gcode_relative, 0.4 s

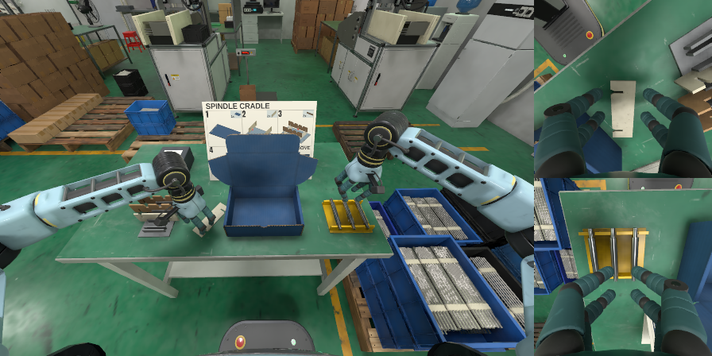R 471 -257 118, 0 0 -100, -1 100 0, 22, tips 19 -19 131, 19 19 131, -19 19 131, -19 -19 131. L 415 214 50, -1 0 -100, 55 84 0, 52, tips 19 34 131, 19 -34 131, -19 -34 131, -19 34 131. Base. Head 0 47. Camera 133 0 550, 68 0 -73, 0 -100 0

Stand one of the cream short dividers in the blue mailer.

T1 G91 G1 X0.0 Y0.0 Z0.0 A0.0 B0.0 C0.0 S22.1
T2 G91 G1 X-0.5 Y0.9 Z-25.7 A0.0 B-0.2 C0.0 S51.7
